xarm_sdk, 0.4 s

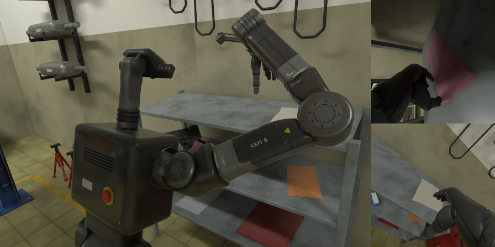R 471 -262 1108, 17 0 -98, 98 0 17, 96, tips 15 -12 123, 21 106 124, 4 106 125, -13 107 122, -28 104 102. L 700 319 620, -21 52 -83, -90 -43 -4, 29, tips 15 -16 124, 15 -77 125, 6 -44 74, -10 -40 66, -21 -39 59. Camera -315 -587 1289, 71 61 -34, 62 -78 -9
right.set_servo_cartesian([470.6, -261.7, 1107.9, 170.0, -0.2, 90.0])
right.set_gripper_position(850)
right.move_thumb(15.0, -12.0, 123.1)
right.move_index(21.1, 105.6, 124.2)
right.move_middle(3.9, 106.3, 125.3)
right.move_ring(-12.5, 106.7, 121.6)
right.move_little(-28.1, 104.4, 102.2)
left.set_servo_cartesian([699.5, 319.2, 619.6, -177.0, 34.1, -62.9])
left.set_gripper_position(259)
left.move_thumb(14.9, -16.0, 124.0)
left.move_index(15.3, -77.0, 124.9)
left.move_middle(6.3, -43.6, 74.3)
left.move_ring(-10.1, -40.2, 66.1)
left.move_little(-21.0, -39.3, 59.3)

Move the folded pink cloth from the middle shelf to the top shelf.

right.set_servo_cartesian([470.4, -262.0, 1107.9, 170.0, -0.3, 90.0])
left.set_servo_cartesian([699.3, 319.3, 610.4, -177.0, 34.1, -62.9])
left.set_gripper_position(258)
left.move_thumb(15.0, -15.9, 124.0)
left.move_index(15.4, -77.1, 124.9)
left.move_middle(6.5, -43.7, 74.1)
left.move_ring(-9.7, -40.1, 66.2)
left.move_little(-20.7, -39.3, 59.4)
